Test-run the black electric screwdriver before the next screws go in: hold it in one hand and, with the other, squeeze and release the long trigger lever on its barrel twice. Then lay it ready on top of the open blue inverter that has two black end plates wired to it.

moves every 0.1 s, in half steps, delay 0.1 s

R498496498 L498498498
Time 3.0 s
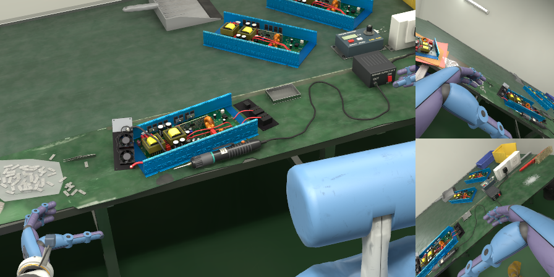C538 R605731587410538519535539585116t515473639i523611642m506611642r489611637e709781488 L418748497557526578580501440116t515527639i523389642m506389642r489389637e445848411

R490500498502498498500t500503501i500496500m500496500r500496500 Lt500497501i500504500m500504500r500504500
R478506499505496497500t500506502i500493500m500493500r500493500 Lt500494502i500507500m500507500r500507500
R460512503509492496500t500509502i500491500m500490500r500490500 Lt500491502i500510500m500510500r500510500
R443520506514490493500t500510501i500490500m500490500r500490500 Lt500490501i500510500m500510500r500510500
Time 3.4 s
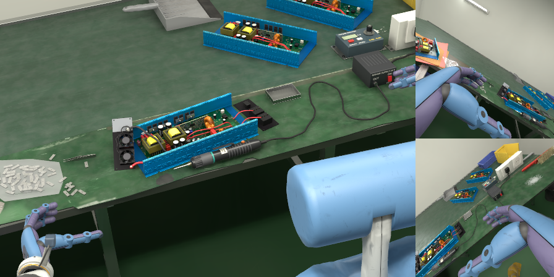C538 R600733588410539517533536588108t515480641i523603642m506603642r489604637e707781489 L418748497557527578580501440108t515520641i523397642m506397642r489396637e444848411

R427530506518486492500t500508503i500490500m500490500r500490500e468528525 Lt500492503i500510500m500510500r500510500
R414534507521484490500t500508501i500490500m500490500r500490500e456536531 Lt500492501i500510500m500510500r500510500
R406538509523482491500t500511500i500490500m500490500r500490500e449538536 Lt500489500i500510500m500510500r500510500
R406536509523482491500t500512499i500490500m500490500r500490500e447536535 Lt500495498i500510500m500510500r500510500
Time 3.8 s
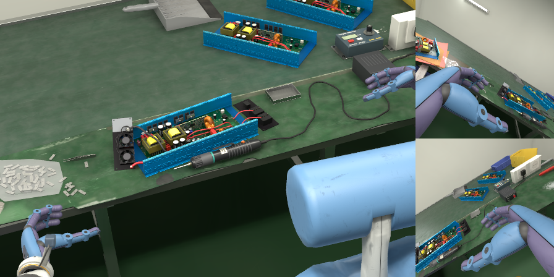C538 R583740590411544513524520595081t515493643i523589642m506590642r490590637e699787496 L418748497557527578580501440081t515507643i523411642m506410642r490410637e445848411

R406542509523482489500t500504499i500490500m500490500r500490500e445540535 Lt500497499i500510500m500511500r500510500
R406538509523482489500t500502497i500490500m500489500r500490500e443538534 Li500505500m500505500r500505500
R406538508523482491500t500504499i500489500m500489500r500489500e440536531 Lt500492500i500504500m500503500r500504500
R406536508523482491500t500507501i500495500m500495500r500495500e440534531 Lt500491501
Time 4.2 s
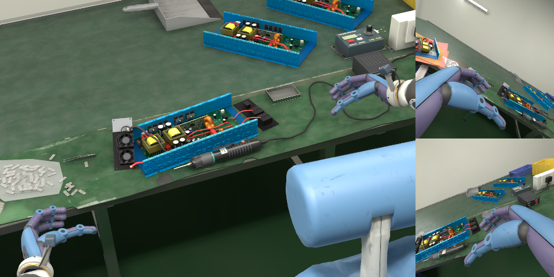C538 R563750592413549508511503599063t515497642i523576642m506575642r490576637e687794503 L418748497557527577580501440069t515504642i523420642m506420642r490419637e444848411

R406540509523482489500t500510501i500495500m500495500r500495500e438532531 Lt500498501i500503500m500503500r500501500
R406540509523482489500t500511501e436532531 Lt500489503i499508499m500505499
R406536508523482491500t500502500i500499500m500499500r500497500 Lt500498500i500499500m501500500
R406538509523482491500t500508501i500494499m500496499 Lt500496500i500501500m500500499
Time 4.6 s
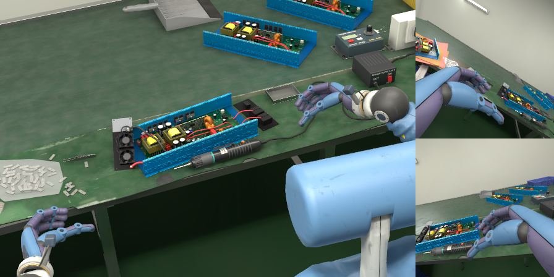C538 R540761595417556505495484599047t515509644i523571642m506571642r490571637e674800510 L418748497557527577580501440057t515495644i523424642m506423642r490420637e444848411

R406538509523482489500t500502500i500499500m500499500 Lt500502499i501496501m500498501
R406538508523482489500t500504501i500498500m500499500 Li500498500
R406538508523484491500t499500500i500502501m500501501
R408538508523484491500i500501500m500501500
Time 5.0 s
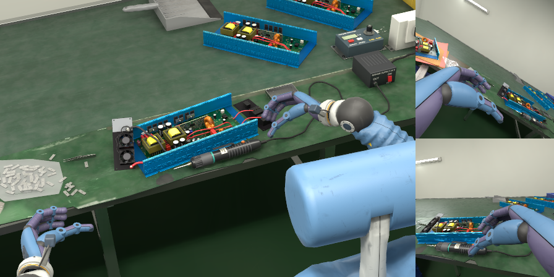C538 R523769597421561504482470594041t515513645i523569642m506569642r490571637e662803517 L418748497557527578580501440059t515496644i523422642m506421643r490420637e444848411

R414536507521484490500e437510523
R423530507518484492500e444508522
R439524505516488493500
R458516503512492494500
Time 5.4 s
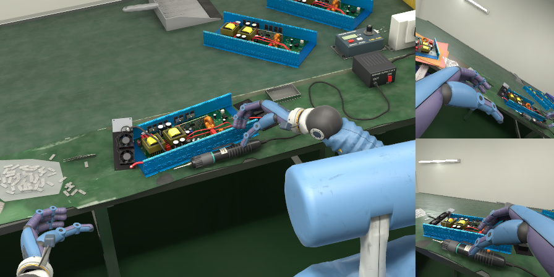C538 R506777599425566504469460586042t514512644i523570642m506570642r490571637e651804521 L418748497557527577580501440059t515496644i523421642m506421643r490420637e444848411

R475506501
R492500500502498500500
hold
hold
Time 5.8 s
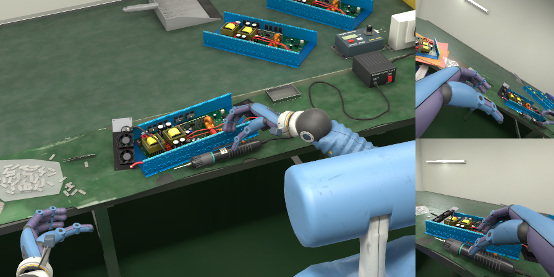C538 R503778599425566504467458584042t514512644i523570642m506570642r490571637e649804523 L418748497557527578580501440059t515496644i523421642m506421643r490420637e444848411

R500496498
hold
L500496498
R503492497 L503494497
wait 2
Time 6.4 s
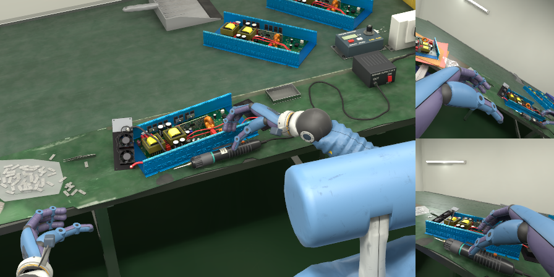C538 R503778599425566504467458584042t514512644i523570642m506570642r490571637e649804523 L418748496557527577580501440059t515496644i523421642m506421643r490420637e444848411

L500496498
hold
R498498500500500498500
R496504499501502496500
R490514500502506492500
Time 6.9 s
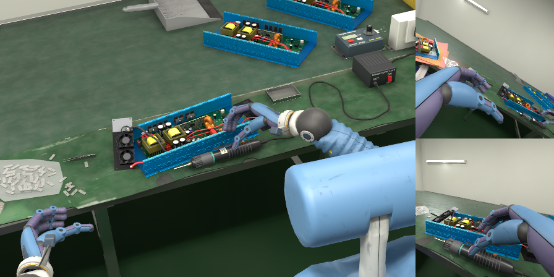C538 R503778599426567505467458585042t514512644i523570642m506570642r490571637e648804523 L418748496557527578580501440059t515496644i523421642m506421643r490420637e444848411

R481530502505508485500
R475540503507510479500
R479544501504508482500
R490540500501506488500
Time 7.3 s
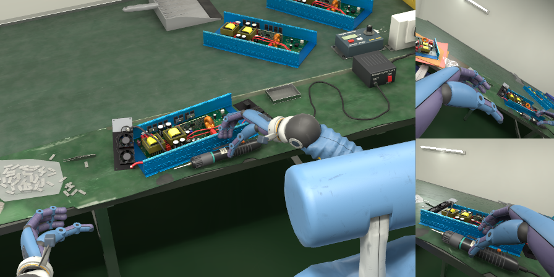C538 R499787601435575511467459585042t514512644i523570642m506570642r490571637e642806523 L418748497557527577580501440059t515496644i523421642m506421643r490420637e444848411

R496530499492502490500
R500518500481500492500
R502512500474500490500e482482516
R500510500474500490500
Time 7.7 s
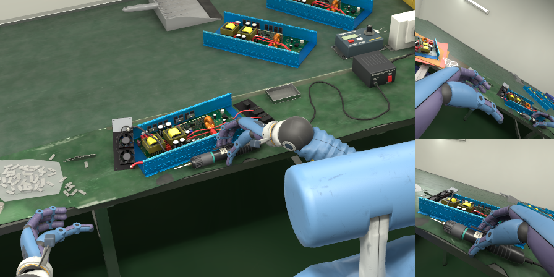C538 R499792600440580503466471589042t514512644i523570642m507570642r490571637e640804525 L418748496557527578580501440059t515496644i523421642m506421643r490420637e444848411

R500512502477500491500
R500518502483500492500
hold
Rt500501500i500498500r500498500
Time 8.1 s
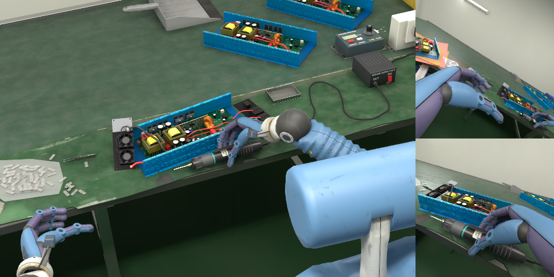C538 R499794600444583496466481592041t514512644i523570642m507567641r490571638e639802527 L418748496557527578580501440059t515496644i523421642m506421643r490420637e444848411

Rt501500500i500495500r500494500
Ri500492500r500491500
Ri500490500r500495500
Rt500508501i499498499m499499500r500498500
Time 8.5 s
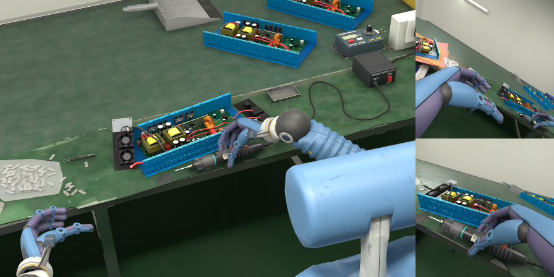C538 R499794600444583496466481592038t515511644i523564643m507566641r490563638e639802527 L418748496557527578580501440059t515496644i523421642m506421643r490420637e444848411

R498504502t500509501
Rt500511501i499497498m499498500r500498500
Rt500507500r500497500
hold
